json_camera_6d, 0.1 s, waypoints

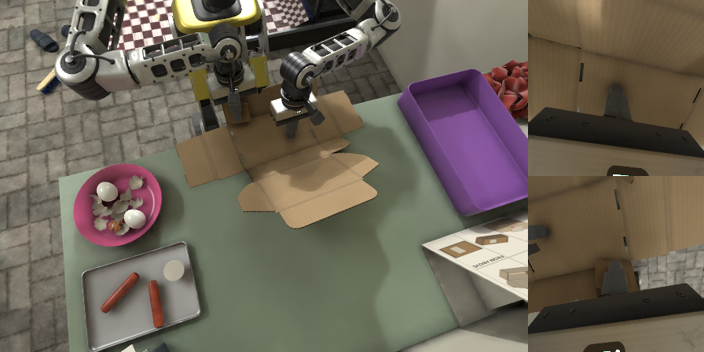R -75 -168 755, 3 52 85, -92 34 -18, 0. L 76 -121 778, 1 52 86, -93 32 -18, 0. Base. Camera 1498, 4 -35 -94
{"right": {"position": [-0.075, -0.168, 0.755], "rotation": [0.380, 0.782, -0.494, -0.925, 0.338, -0.175], "gripper": 0.000}, "left": {"position": [0.076, -0.121, 0.778], "rotation": [0.366, 0.795, -0.484, -0.931, 0.320, -0.178], "gripper": 0.000}, "base": [0.000, 0.000, 0.000]}

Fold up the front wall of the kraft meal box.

{"right": {"position": [-0.076, -0.167, 0.755], "rotation": [0.380, 0.783, -0.492, -0.925, 0.339, -0.173], "gripper": 0.000}, "left": {"position": [0.076, -0.119, 0.791], "rotation": [0.368, 0.797, -0.478, -0.929, 0.328, -0.169], "gripper": 0.000}, "base": [0.000, 0.000, 0.000]}
